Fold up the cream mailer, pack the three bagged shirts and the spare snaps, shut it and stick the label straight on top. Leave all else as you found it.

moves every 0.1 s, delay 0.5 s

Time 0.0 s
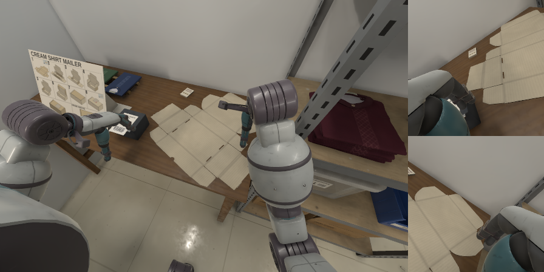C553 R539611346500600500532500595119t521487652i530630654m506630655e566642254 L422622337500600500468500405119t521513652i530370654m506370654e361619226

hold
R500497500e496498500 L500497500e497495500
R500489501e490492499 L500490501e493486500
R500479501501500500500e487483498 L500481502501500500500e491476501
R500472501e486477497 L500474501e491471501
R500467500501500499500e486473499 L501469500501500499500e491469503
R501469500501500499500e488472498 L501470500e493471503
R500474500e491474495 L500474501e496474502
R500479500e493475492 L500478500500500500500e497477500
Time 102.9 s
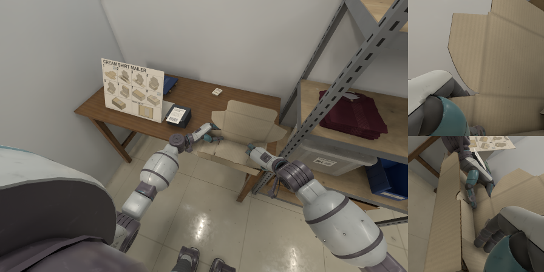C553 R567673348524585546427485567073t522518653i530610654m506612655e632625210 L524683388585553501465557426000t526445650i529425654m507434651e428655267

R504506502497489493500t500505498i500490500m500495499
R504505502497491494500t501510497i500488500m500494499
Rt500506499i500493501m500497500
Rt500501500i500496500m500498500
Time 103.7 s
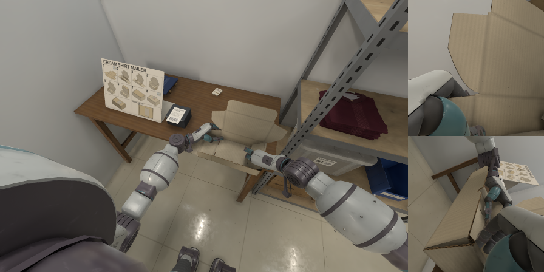C553 R569675350521580556409495541054t522531652i529603655m506608654e645610220 L524683388585553501465557426000t527445650i529425654m507434651e428655267

Rt500505499i500495499m500498500
Rt500506499i500494499m500498500
R502503500499497498500t500507499i500494500m500497500
R504505499499493494500t501509499i500494500
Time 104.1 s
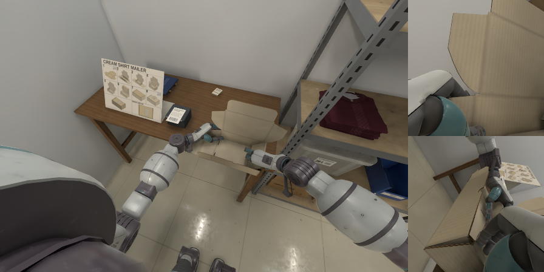C553 R569675350521581555409495541053t522531652i529602655m506605654e645610220 L524683388585553501465557426000t527445650i529425654m507434651e428655267

R506506499499490490500t501509499i501493500m500497500
R506508499498488489500t501508498i501492499m500497499
R505506499498490492500t500508498i500491499m500495500
R503504500499495496500t500507498i500492499m500495500
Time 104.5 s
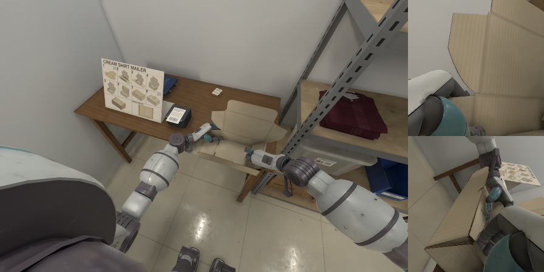C553 R569676350521581555409496540048t521533652i529599654m506602654e645609221 L524683388585553501465557426000t527445650i529425654m507434651e428655267

Rt500506499i500492499m500496500
Rt501507499i500491499m500496500
R500500501499500500500t501508499i500491499
Rt501510498i500491499m500496500
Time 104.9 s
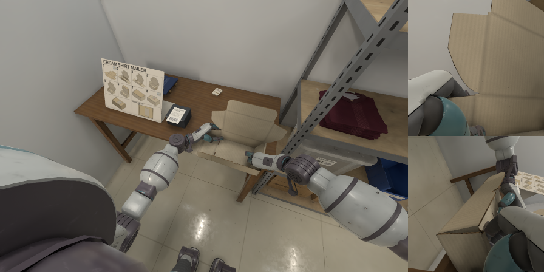C553 R571678349524578558404509527034t522542651i530593654m506598653e649604226 L524683388585553501465557426000t527445650i529425654m507434651e428655267

Rt501511497i500491498m500496499
Rt501513496i500490498m500495499
Rt501514496i500489498m500496499
Rt501514495m500497500
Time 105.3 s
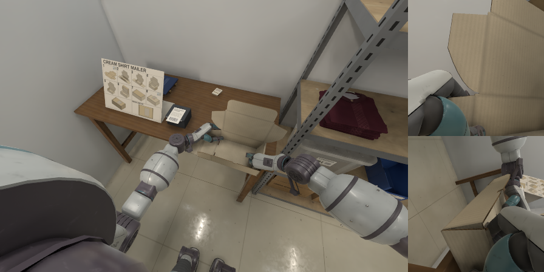C553 R572678349524578558404510526025t522545651i529588654m506593654e649604226 L524683388585553501465557426000t527445650i529425654m507434651e428655267

R499501502t502515495i500489498m500497500
Rt502517494i500489497m500497499
Rt502518494i500489497m500497499
Rt502519493i500488496m500497499
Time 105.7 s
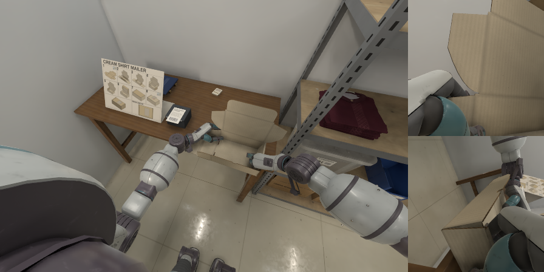C553 R572678349524578557404511526018t522548651i529584653m506587653e649603226 L524683388585553501465557426000t527445650i529425654m507434651e428655267

Rt502519493i500487497m500497500
Rt502520492i500486496m500497500
R499501502t502521492i499484496
R499501502500499501500t502522491i499483495m500498500
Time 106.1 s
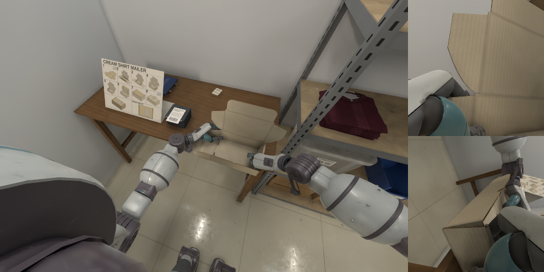C553 R572678349524578557404511526013t522550651i530583654m506584652e649603226 L524683388585553501465557426000t526445650i529425654m507434651e428655267

Rt503523491i499482495m500498500
R499501502500500501500t503524490i500481494m500497499
R499501502500500501500
R499501502501499504500
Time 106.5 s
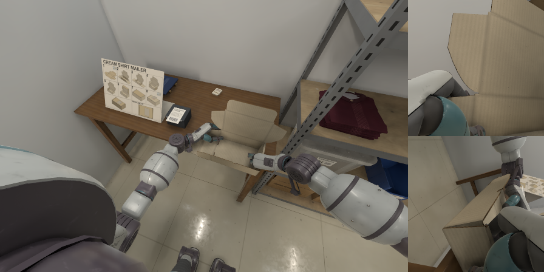C553 R572678349524578557404510526011t522551651i530583654m506580652e649603226 L524683388585553501465557426000t526445650i529425654m507434651e428655267

R500500502502499509500
R501499502504500513500
R501498502504500516500
R501498502504500513500
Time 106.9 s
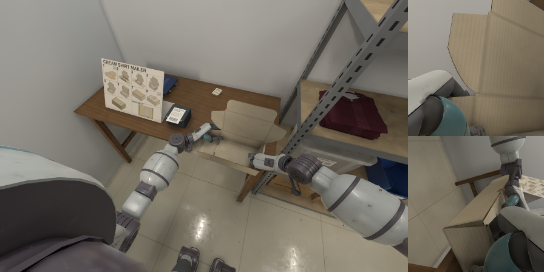C553 R572678349522579558404509525010t522551651i530583654m506579652e649603225 L524683388585553501465557426000t526445650i529425654m507434651e428655267

R501498504502500507500
hold
hold
hold
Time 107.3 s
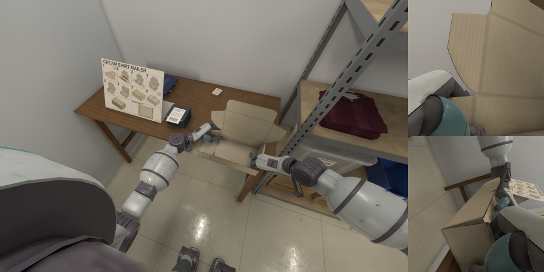C553 R572677349508579561404490525009t521552651i530582654m506581652e652598223 L524683388585553501465557426000t526445650i529425654m507434651e428655267

Rm500494498
hold
R497500501501499503500
R497501501502498506500e508482512
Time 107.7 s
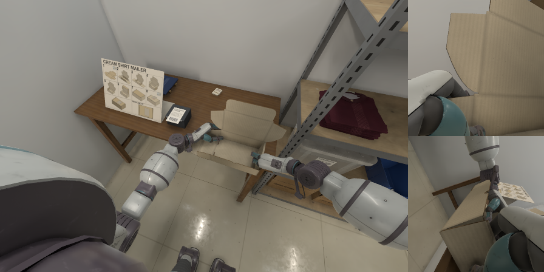C553 R573677349506578562404487525009t521552651i530582654m506581652e654596224 L524683388585553501465557426000t526445650i529425654m507434651e428655267

R500501503502500507500
R501502504501501507500e500500500
R500502502501500508500t505521491e491521483
R499501501502500507500
R500499502502500504500
hold
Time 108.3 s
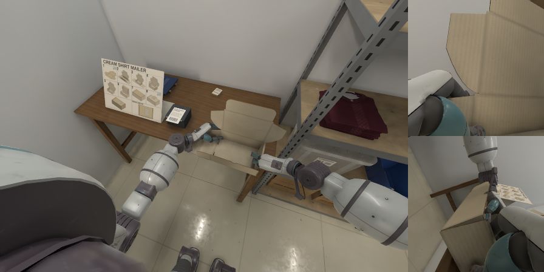C553 R572677348501577563405482524009t521552650i530582654m506581653e656591226 L524683388585553501465557426000t526445650i529425654m507434651e428655267

hold
Rt507521491m500492496
hold
hold
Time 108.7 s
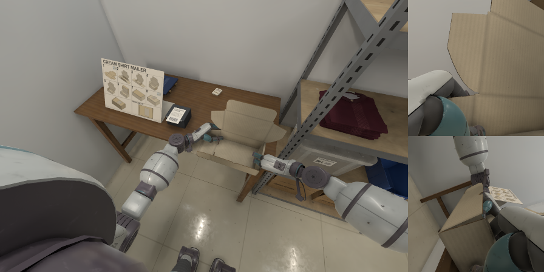C553 R573678349495576565407473525009t520553650i530581654m506582653e653597220 L524683388585553501465557426000t527445650i529425654m507434651e428655267

R497500502499500499500t506516494i499486496m500494497 Lt498481491m499506498
R496500503499500496500t506512496i499489497m500495498e507483518
R496498503499499494500t505510497i499490497e508479521
R494499503498499493500t504509497i500492498m500497499e503491514
R494500503497500493500t503508497i500494498m500499499e498503506
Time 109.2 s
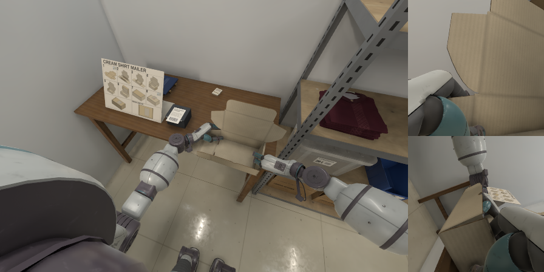C553 R573678349495576565407474525009t520553650i530581654m506582653e653598220 L524683388585553501465557426000t527445650i529425654m507434651e428655267

R492501503497500491500t501504499i500498500e492517500 Lt499481491m500504499
R491501505496500487500t499501499i500501500m500501500e487524500
R491502506496500485500t499502499i500502500m500502501
R492502507496501485500t499497501i500502501m500505503
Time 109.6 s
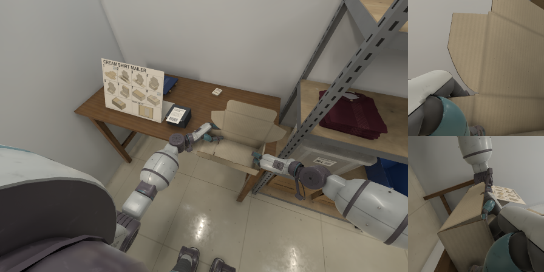C553 R572678349501577564405481524010t523550652i529580654m506580652e656591226 L524682388585553501465557426000t526445650i529425654m506434651e428655267

R496502505497501489500t499498501i500502501m500501503
R500501502t499500500i500502501m500498502
R506501501i500501500m500496500
R507501500m500495500
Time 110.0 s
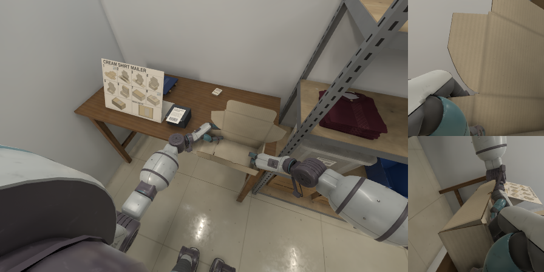C553 R570678350516579559403501525018t523543653i530582654m506581652e652599227 L524683388585553501465557426000t526445650i529425654m506434652e428655267

R505501500m500495500
Rm500495500
R502501500501500504500t501508498i500492499m500498499
R504500500503500511500t502520493i500485496m501495497
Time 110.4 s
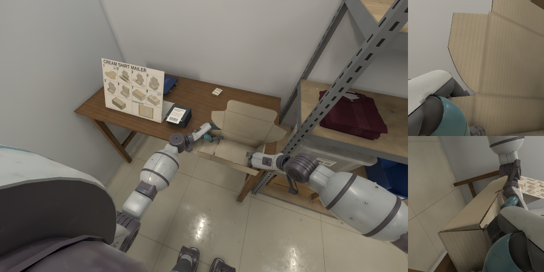C553 R571678350522579558404508525022t522541654i530586655m506580654e650601228 L524683388585553501465557426000t527445650i529425654m506434651e429655267

R505500500504500515500t503529488i500479493m501491495
R503499500504500515500t503525489m500491496
R502500501503500511500t502519492i500488496m500492497
Rt502514495i500492498m500493498
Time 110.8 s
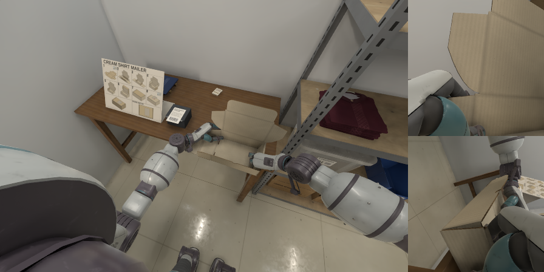C553 R572678350521579558403507525017t522543653i530584655m506578655e651600227 L525683388585553501465557426000t527445650i529425654m506434651e429655267

hold
Rt503518493i499490497m500491496
Rt503521491i499488496m501490496
Rm501490495
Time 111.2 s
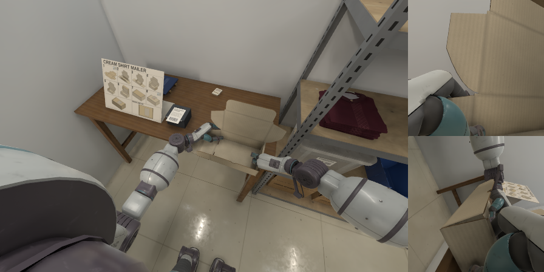C553 R572678349506578562404487525004t522552650i530576653m506576653e654594226 L524683388585553501465557426000t527445650i529425654m506434651e428655267

Rt503523490i500486495m501488495 Lt499483492i500518494
L501502501t499492497i500508498m500502500
L500495503t500501500i500500499m500499500
L492491508i500499500
L481490513
Rt503518493i499488496m500490496 L466490516t499500500i500499500m500499500
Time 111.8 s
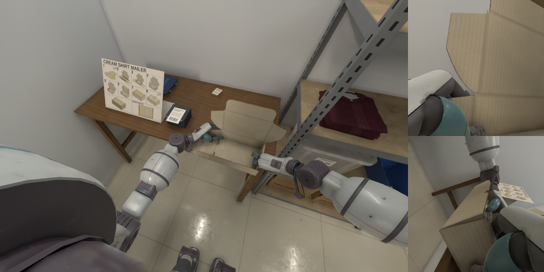C553 R572677349505578562404486525003t522551651i530575653m507575654e655593226 L524682388585553501465557426000t527445650i529425654m506434651e428655267

Rt502513495i499492497m500492496 L458486516t499501500i500499500m500498500
R498502499499500497500 L454479516501501501500t498508501i500495500m500492501e469490511
R497502500497500492500i500491497 L454476512501502502500t496515502i501492500m500490502e465488511
R496503500496500488500t502516494i500489496m500491496 L460473499504506504500t496514502i501494500m500491502e462487506
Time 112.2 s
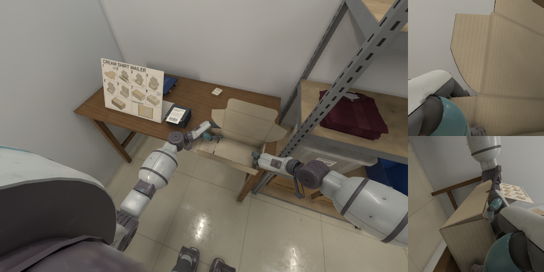C553 R572677349505578563404486525003t522552651i530576653m507575654e655593225 L519679391585553501465557425000t527447650i529422654m506433651e425654268

R497501501497500487500t502519493i500487496m500490496 L470469483507510507500i501498500m500494501
R498501500498500490500t502522491i500485495m500490496 L482469469510513509500t498504501i500502500m500497501
Rt502523490 L493471460510514509500t498501501i500499500m500499501
R500501500t501521491 L510476458510514509500t499496501i500502501m500503501
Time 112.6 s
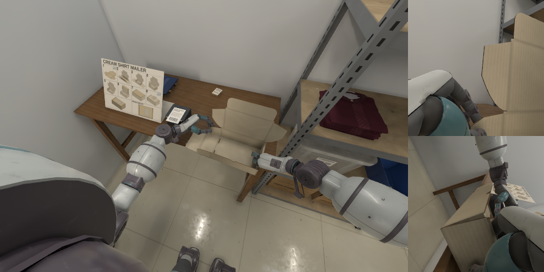C553 R572678349509579561404491525004t522551651i530576653m506575653e653596225 L503672396584555500463557427013t525455651i529417654m506426653e414650272

Rt501523490i499484494m501491496 L525480461509514509500i500504500m500505500
Rt501524489 L539485471509514509500t500495500m500505500
Rm500490496 L546492480510514509500t500495500i500506500m500505500
Rt501520492i500486496m500492497 L551495484510514509500t500495500m500505500
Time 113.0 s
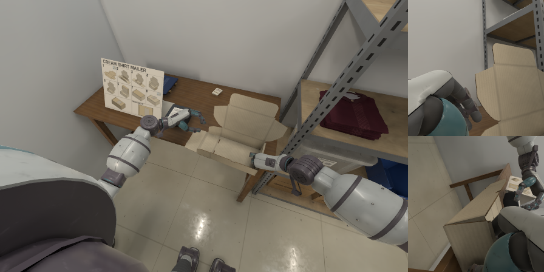C553 R572677349519579559403505525003t523551651i530576653m506573653e651600226 L494659386577564495446560441026t522464653i530416654m506420654e398644271

Rt500515494i500490497m500493497 L551495485509514510500t500495500i500505500m500505500
L551494484510514510500t500495500i500506500m500505500
L552494483510514509500t500495500i500506500m500505500
L553495484510513509500t500495500i500506500m500505500
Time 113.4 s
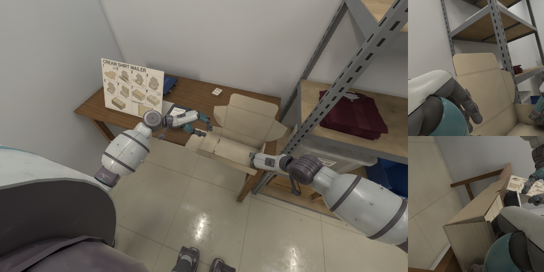C553 R572678349519579559403505525003t523551651i529576653m506573653e651600226 L507653373566575492429558461015t522458654i530420654m506426655e395641275

L553495486510513509500i500506500
L552496486510513509500i500506500
L553497486510513509500t500497499i500502499
L552502487510513510500t500492497i500504498m500502499
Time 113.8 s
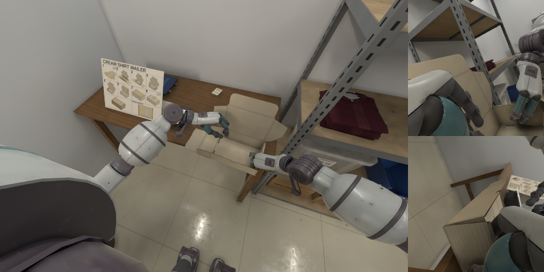C553 R572678349519579559403505525003t523551651i529576653m506573653e651600226 L527651367553584491416551484002t522452654i530427655m506432655e403640289

L552508489510514510500t501485494i499508496m500505497
L550517493510514509500t503471487i499519492m501510495
L547524497510513509500t504470486i499520491m501510495
L532520499507509507500i499520491
